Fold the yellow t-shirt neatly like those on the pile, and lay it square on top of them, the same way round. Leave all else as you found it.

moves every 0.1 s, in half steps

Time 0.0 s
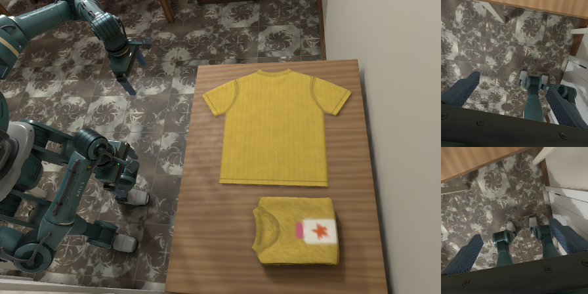C563 R400706331500600500482500402110e359680275 L402693412500600499482499402110e356659467

hold
B502501500
B509504501
B518509503
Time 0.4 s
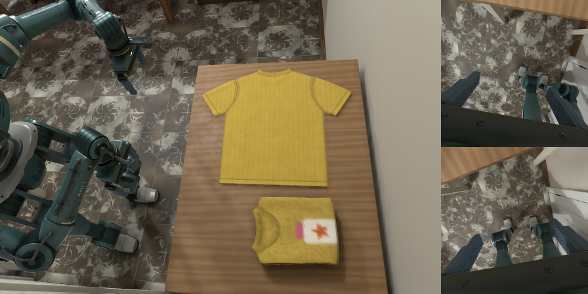C563 R402706332500600500482500402110e360680275 L404693412500600500482500402110e357659468

B527514505
B536518506
B543521506
B550525507
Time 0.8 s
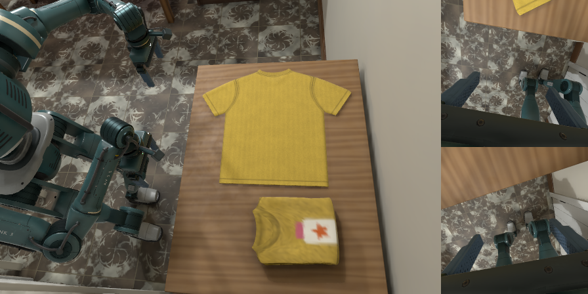C563 R419706338500600500484500401110e376680281 L420693419500600500484500401110e370659473

B556528509
B560530510
B562531510
B563532510
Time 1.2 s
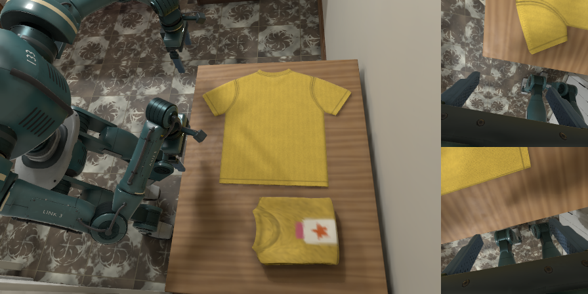C563 R446706350500600500487500401110e404680291 L445693431500600500487500401110e393659483

B563532510
B562531510
B561530509
B556528509
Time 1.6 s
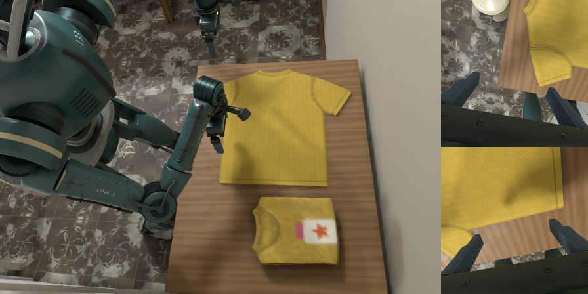C563 R474706363500600500490500401110e434680302 L471693443500600499490499401110e417659494

B550526508
B545523507
B537518505
B529514505
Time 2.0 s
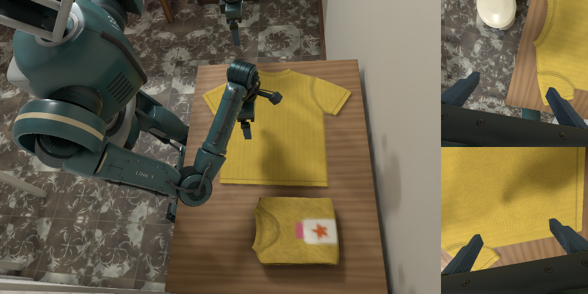C563 R493706372500600500491500400110e455680312 L488693452500600499491499400110e435659503

B520510504
B512506502
hold
hold
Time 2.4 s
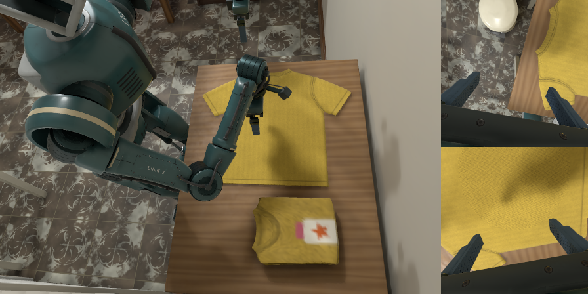C563 R497706374500600500492500400110e462680314 L492693455500600499492499400110e440659505

hold
hold
hold
hold
hold
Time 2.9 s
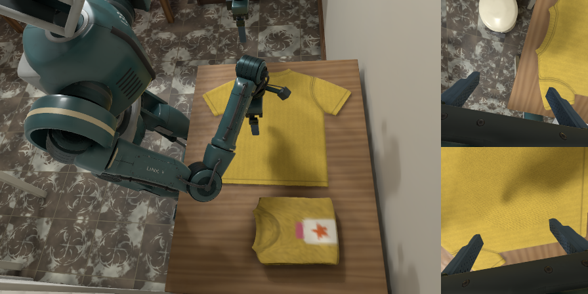C563 R497706374500600500492500400110e462680314 L492693454500600499492499400110e440659505

R508502494501500498500 L511504491499502497500e509498497
R517504486499500497495e506488481 L524508483499504496495e519498491
R523506480499500496500e512476470 L536510473498508493500e528506484
R526506477499500496495e511472466 L541512469498508493491
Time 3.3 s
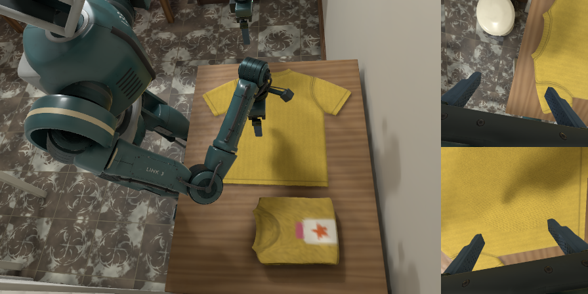C563 R500707372502600500492500400105e463677311 L496694451503600499489499401105e443659504

R527508475500500494500e511472466 L545516464496510492500
R532508472500500494495e509472465 L552518462497510491495
R535510469500502494500e505480470 L555520459495512488500
R540510466500502492495 L561520454495512488495
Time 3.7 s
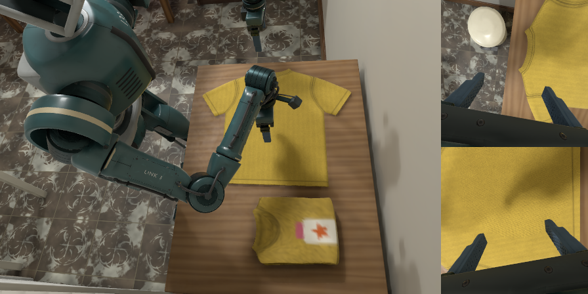C563 R507708366506600499492500400097e465672304 L506698443508600496481497402096e450664497

R542512465500500492500 L566522451495514488500
R546510462499500491494 L571522449496514486495
R547510462499500491500 L571524447496514486500
R548510461499500491495 L574524446494514486494
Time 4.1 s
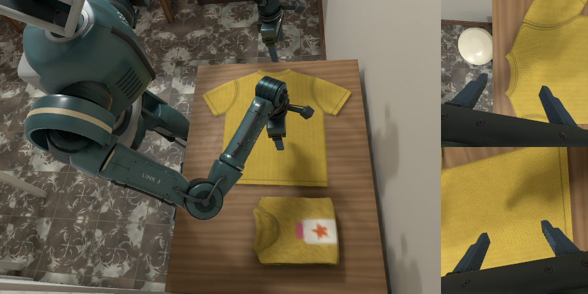C563 R516711359512599499491500400085e464671300 L520703433516598491471496404086e459668487

R549512459499500489500 L576524444494516486500
R547512458499500489494 L576524444495516484495
R547512458499500489500 L574524444495516484500
R549510459500500492495 L572522445494514486495
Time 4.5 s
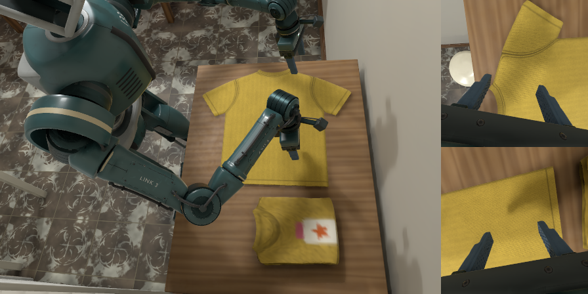C563 R526713350519598498492500400074e463670297 L536708421525596485460496408075e466671476

R548510461500500492500 L571520447494514486500
R546510462499502491495 L569520448496514486495
R542510465499502491500 L566520450496514486500
R540510466499500491497 L563520453495512488496
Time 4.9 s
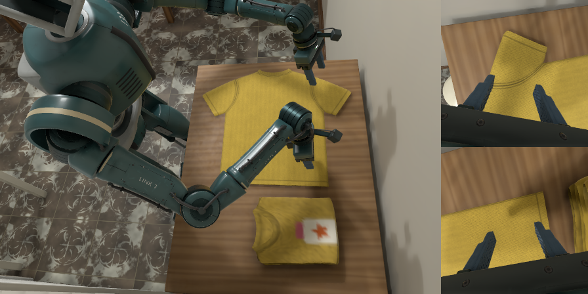C563 R535715342525597498491500400064e463669296 L550712410531593479451497413065e472671465

R537510468499500491500 L558520455495512488500
R534508471500500492497 L555520459495512488497
R531508474500500494500 L549516463497510491500
R529506475500500494497 L544514468496508492500
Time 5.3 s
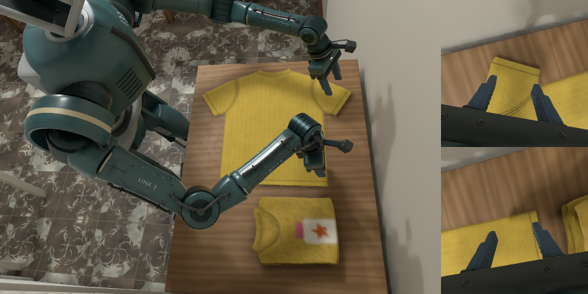C563 R542717335530595497491500400058e463668295 L561716401536590474443499418058e477670453

R523506480 L536510472496506492500
R517504485499500496500 L530510478498504493500
R511502493 L519504487
L506502495499502497503
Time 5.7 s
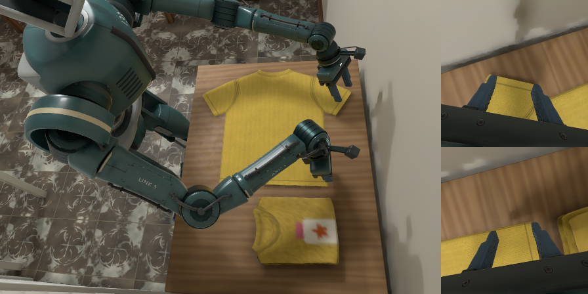C563 R546718332533595497491500400055e464668295 L568718396538588471440500420058e479667445

L499500502
L499500502500500500495
hold
hold
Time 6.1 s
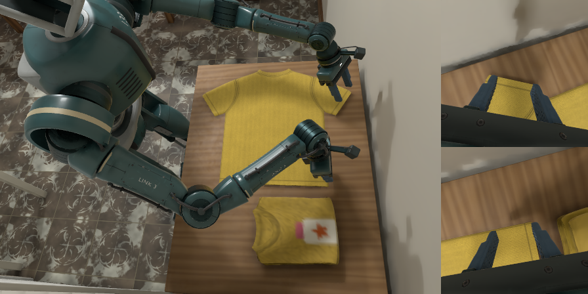C563 R546718332533594497491500400055e464668295 L568718396539588471440500420056e479667445

hold
R500506500500500500503 L500506500
R500512500 L502512501
R500520500500500500497 L503520499500500500503
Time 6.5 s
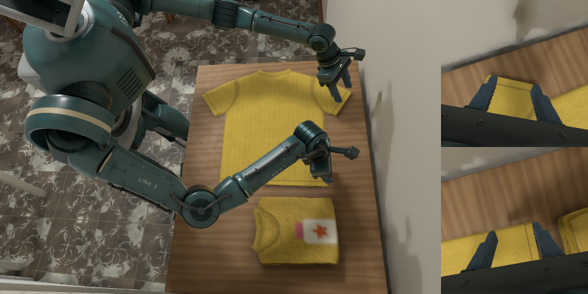C563 R546720332533594497491500400058e464668296 L568720396538588471440500420056e479668445

R502522501500500500493 L503522499500498500496
R501526503 L503524497
R499526502500500500492 L503526497500500500493
R500528500e499504502 L503526497
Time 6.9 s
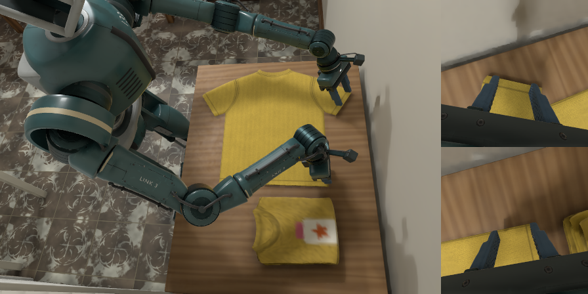C563 R546725332532595497491500400050e463670297 L569725396539588471440500420050e479668442

R502526501 L503524497
R502520501 L503518499
R499516502 L503512499
R500508500 L500508500
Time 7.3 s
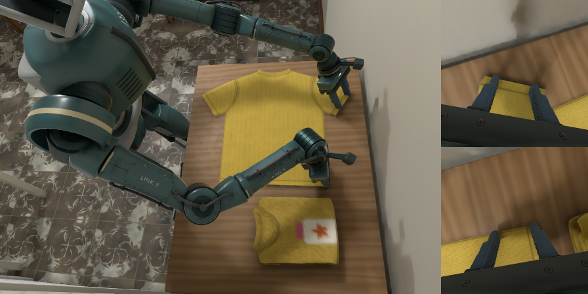C563 R547729333532595497491500400050e463671298 L569729395539588471440500420050e479669439

hold
R500500500 L500502500500498500500
L500500500
L500500500
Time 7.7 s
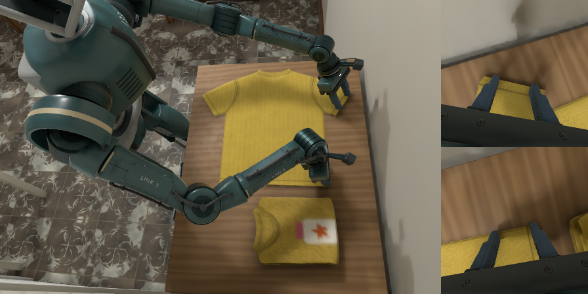C563 R547729333533595497491500400050e463671298 L569729395539588471441500419050e479669439

hold
R500502500 L500504500
R500506500 L500506500
R500508500 L500506500
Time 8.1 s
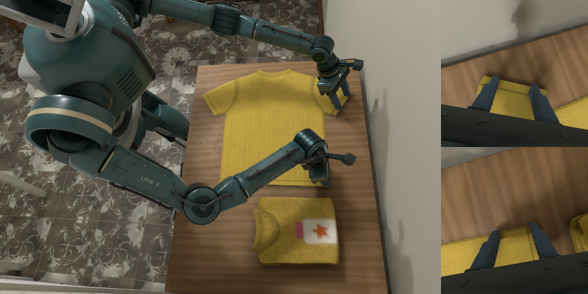C563 R547730333533594497491500400050e463671298 L569730396539588471441500419050e479669439

R500508500500500500497 L500506500
R500508500 L500506500
R500508500 L500508500
L500510500
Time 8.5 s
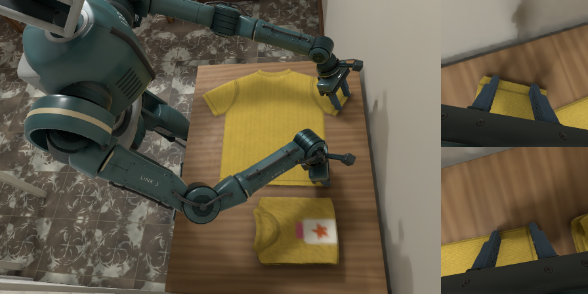C563 R547730333533594497491500400048e463671298 L569730395539587471441500419050e479669438

R500510500 L500510500
hold
R500508500502500501505
hold
R500510500
hold
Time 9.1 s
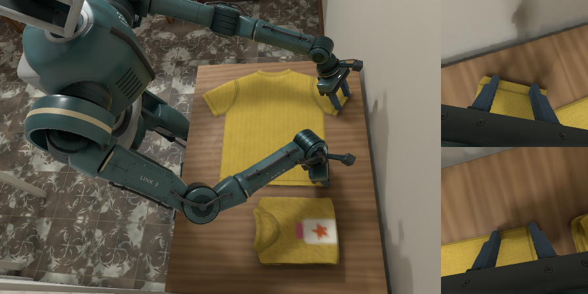C563 R547730333533594497491500400048e463672298 L569730395539587471441500419050e479669438

R500510500499500502505
R499510497499500502496
hold
hold
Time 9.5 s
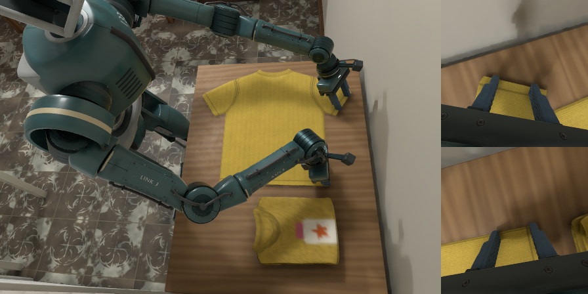C563 R547730333533594497491500400049e463671299 L569730395539587471441500419050e479669438

hold
R498510499502500501494 L500510500500500500491
hold
R499510502499500502495
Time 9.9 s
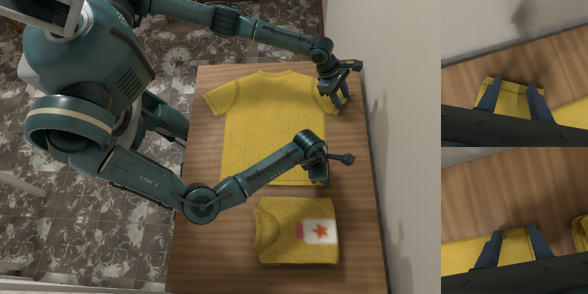C563 R547730333534594497491500400039e463672298 L569730395540587471441500419042e479669438

R501510504 L499510504501500503497
R500510506501500503494 L499510504501500503490
R498510506 L499510502
R499508504502500501495 L499510502499500502497
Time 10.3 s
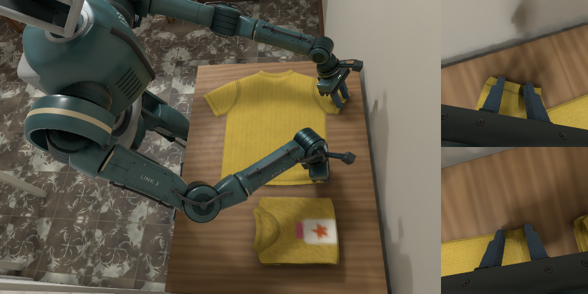C563 R547730334533594497491500400029e463671299 L569730395539587471441500420030e479669438

R498508506
R501510504500500500494 L499510502501500503492
R500510506
R499510504501500503495 L499510502502500501496
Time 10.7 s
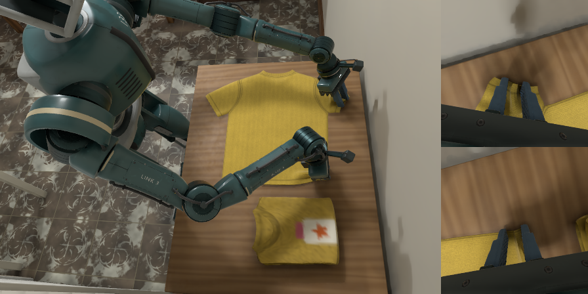C563 R547730335534594497491500400019e463672300 L569730395539587471441500420019e479668438

R498510506501500503500
R498508506501500503494 L499510502499500502494
R500508506
R501510504500500500496 L497510501499498502496
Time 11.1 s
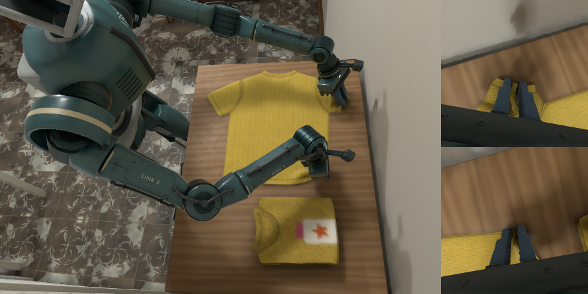C563 R547730335533594497491500400009e464672300 L569730395539587471440500420010e479668438

R500510506
R498508506499500502497 L499510502502500501496
R498510506501500503500
R499510504
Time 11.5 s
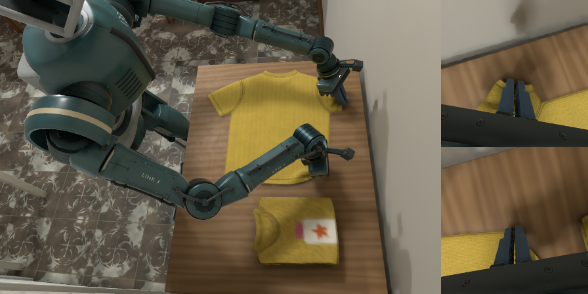C563 R547730336533594497491500400004e464672301 L569730395539587471441500420005e479669438

R501510504
hold
R499508504
hold
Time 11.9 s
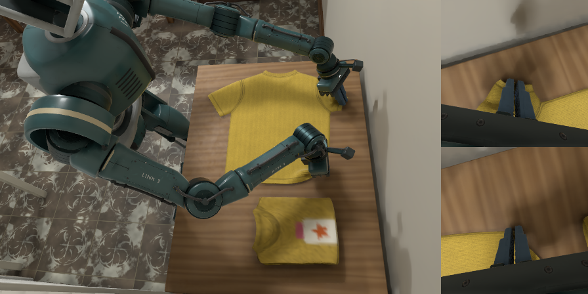C563 R547730337533594497491500400004e464672301 L569730395539587471441500420005e479669438

R500510500
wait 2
R498508499500500500500 L497502501499496502500
R498504499501500498500 L497494503499492502500
R497500501499500497500 L499484504498490499500
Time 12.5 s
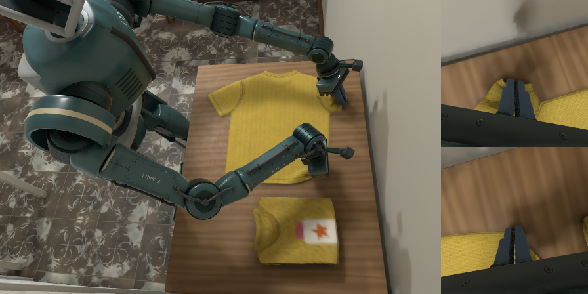C563 R547730337534594497491500400004e464672301 L569730395540587472443499418004e478669439

R497496501499500496500 L497474501499490497500
R496494501499500496500 L493470502499490497500
R496490499500500494500 L489470501499488497500
R494490500 L487470502499486497500
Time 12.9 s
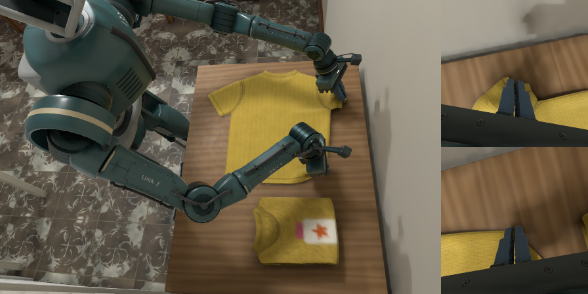C563 R546729337537593497491500400004e463672299 L568724396543586474449499414004e477671445

R494490500500500494500 L485468502497486497500
R492488500500500494500 L480466502497486495500
R489486501500500494500 L474466502499484496500
R489486501500500494500 L472466504499484497500
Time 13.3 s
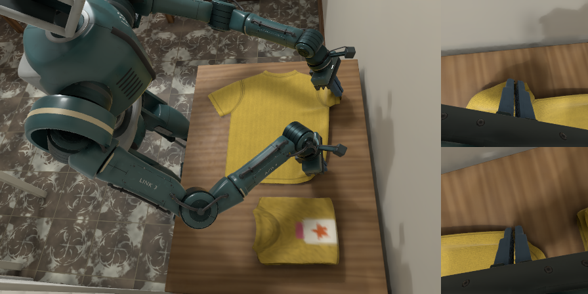C563 R545726337541591497491500400004e461673296 L563717396549585478459500409004e475674451

R487488500500500492500 L467468504497484497500
R485490500499500491500 L461472504497482495500
R483488501499502491500 L456474505499482496500
R480488502500500492500 L453476504499482496500
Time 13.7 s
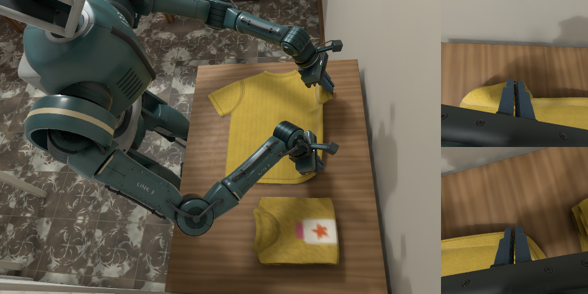C563 R542724338547588496491500400004e458674292 L556710397554583483471499404004e471677457

R479490500500500494500 L450478507499482496500e482510524
R479494500500500494500 L446484506499480496500e480512523
R481494500499500491500 L444488505499480496500
R479496502499500491500 L444494505499480496500
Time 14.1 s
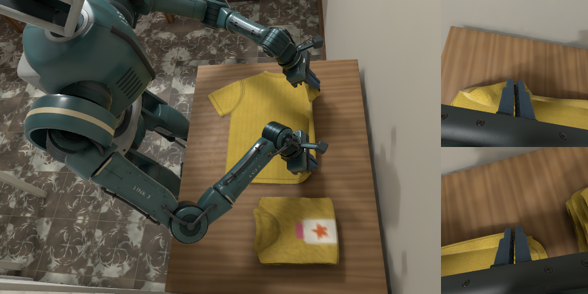C563 R537722338551586496491501400004e455675288 L544707399558581490484499401004e467680461

R479496502499500491500 L446498506499482496500
R479498502499500491500 L446506506499482496500
R480500502500500492500 L448510505499482496500
R481502500500500494500 L450514505501482496500
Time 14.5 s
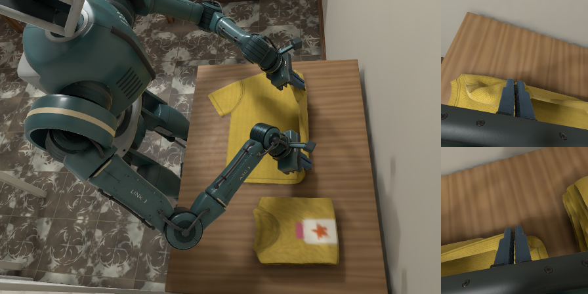C563 R533721338557582495491501400004e451677285 L533707400562578498497499400004e462685463

R483502501500500494500 L455518505501482496500
R483504501499500491500 L459522504501482496500
R485506500499500491500 L463524503501482496500
R487506500498500493500 L466526502501482496500
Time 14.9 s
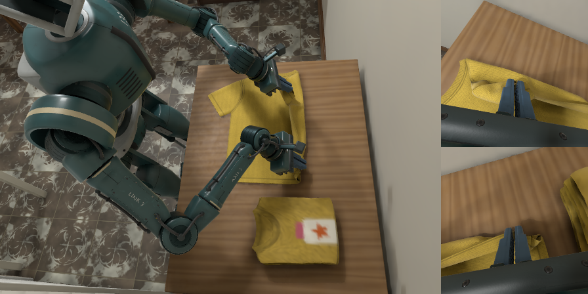C563 R530722338561579495491500400004e448679283 L524711401564576506510499401004e457689462

R489508501500500494500 L470528503501484496500
R491508501500500494500 L476530503501484496500e485514495
R494508500500500494500 L482528503501486496500
R496508501500500494500 L487528502501486498500
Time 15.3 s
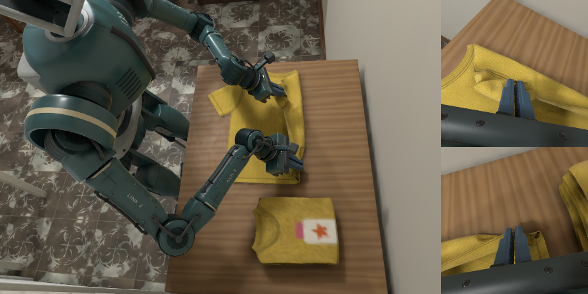C563 R528724338565576494491500400004e445680282 L519717401565574514522500402004e454693461

R496508501500500494500e495502496 L487528502501488498500
R496508501499500496500e497500497 L491526501501488496500
R498508499499500496500 L493526502501490496500
R498508499499500496500 L496524501501490498500
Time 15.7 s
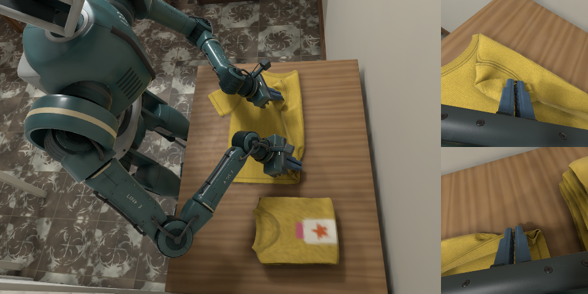C563 R527725338568573494491501400004e444681282 L517723402565573520530500405004e451695458

R498508499 L498520499501492498500
L500512500
L500506500500498500500
hold
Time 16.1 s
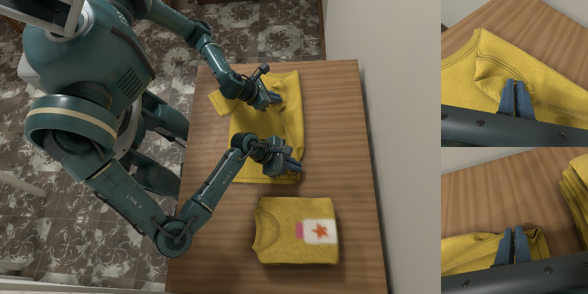C563 R527726338569572494491500400004e443681282 L517725402565572523534500406004e450696457

hold
hold
R503498499501500498500 L502496501501500498500
R504496499499500496500 L506492502501500496500
R507494498500500494500 L508488502501500496500
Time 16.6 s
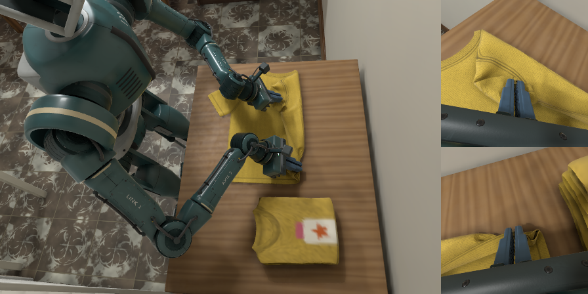C563 R527725338570571494491500400004e443681282 L518725402566571523534499406004e450696457

R509494499500500494500 L508486500502500494500
R511492497500500494500 L510482501502500492500
R512490495499500491500 L510482501502500492500
R512490495499500491500 L514480502504500493500
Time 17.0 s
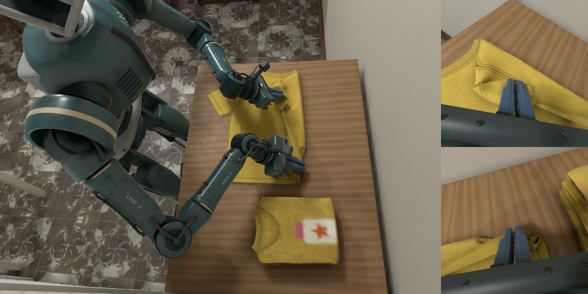C563 R529724337574567494491500400004e443681282 L520721402569568524534499406004e451695457

R512490495499500491500 L515478500504500493500
R514490496499500491500 L515478500503500490500
R514490496499500491500 L512480502503500490500
R512490495500500492500 L512480502502500492500
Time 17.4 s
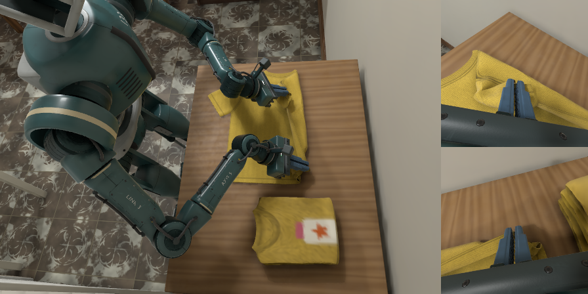C563 R532722337578563493491500400004e443681282 L522717403574563526534500406004e453694456

R512490495500500492500 L513480500502500492500
R510490495499500491500 L513480500502500492500e513492500
R509492497498500493500 L510484501504500495500e512492502
R507494498500500494500 L508488502503500497500
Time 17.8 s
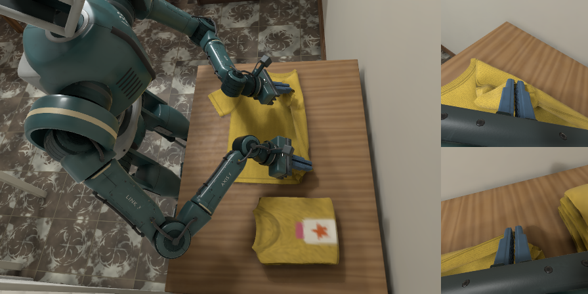C563 R534720336581558493491500400004e443682281 L525713403576559527534500406004e455693456

R507494498 L508490502501500496500
R503498497499502497500
hold
R500500500500500500500
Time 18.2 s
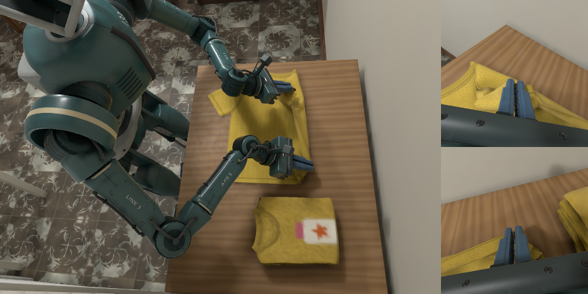C563 R535719336582557492491500400004e443682282 L526712403577558527533500406004e456693456

R500500500
hold
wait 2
R504504499 L506502500
R511506497 L513504500
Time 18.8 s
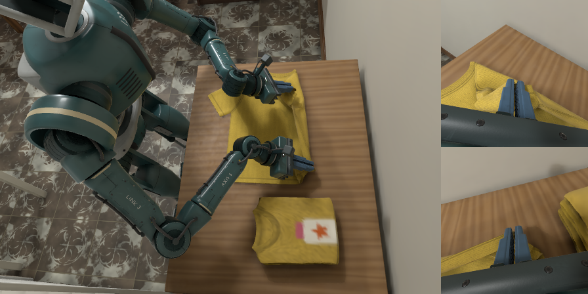C563 R535720336582557493491500400004e443682282 L526712403577558527533500406004e456693456

R518508497499500502500 L517504499
R518508497 L517506499
R517508499501500504500 L520508498
R517508499501500504500 L520508498499500502500
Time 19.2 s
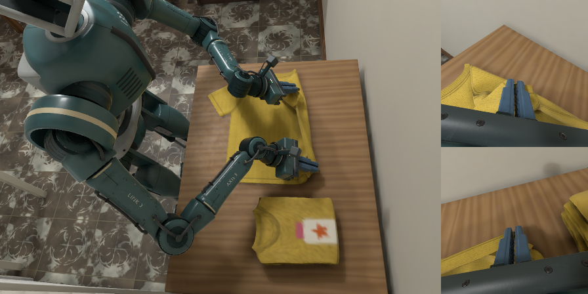C563 R539721335581559493491500400004e444682283 L530714402577558527534500406004e457692455

R517508499501500504500 L519508500
R513512498e513492506 L517510499
R513510498501500504500e511492504 L515512500
R511510497501500504500 L513512500499500502500
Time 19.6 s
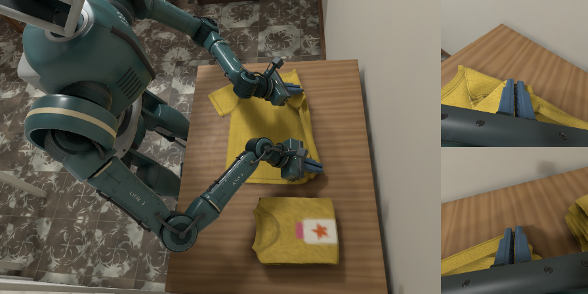C563 R542723335579561493491501400004e447680285 L534716402576559527534500406004e458692454

R509508499501500504500 L510512501
R505506497501500504500 L506512500499500502500
R503504499499500504500 L502514501
R498502499499500504500 L498516499499500502500
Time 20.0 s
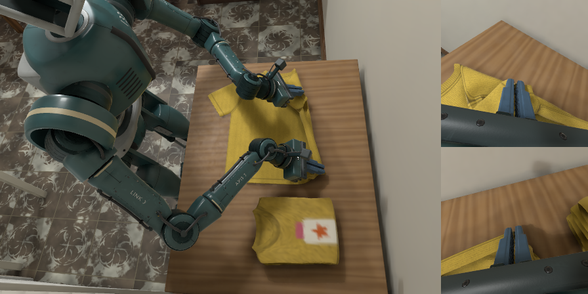C563 R543725335577563493491500400004e448680285 L535719402576560527534500406004e458692453

R491502501 L491516501499500504500
R485500500 L483516501
R481502500 L479516502499500504500
R480500502 L479516502
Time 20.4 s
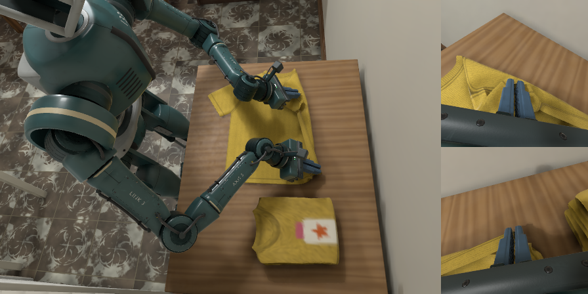C563 R540725335577564493491500400004e447681284 L531722402574562526533500406004e456693454

R480502502 L480512504499500504500e495502509
R483502501 L480510502
R483502501 L480508502499500502500
R485502502499500502500 L483510501499500504500
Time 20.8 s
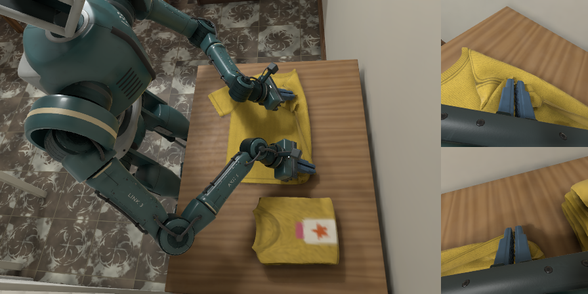C563 R536725335577564493491500400004e445681283 L527724403573563526533500406004e454694456

R487502502 L485506502
R487504500 L485506502
R487502500 L485504502501498503500
R490502499 L485504500
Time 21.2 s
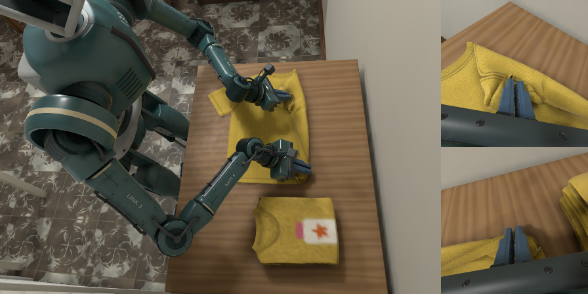C563 R534726336576565493491500400004e444682282 L524725403572565526534500406004e452695456

R492502500501500503500 L488502498499500502500
R494502500 L490504499
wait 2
R500500500 L499500502
hold
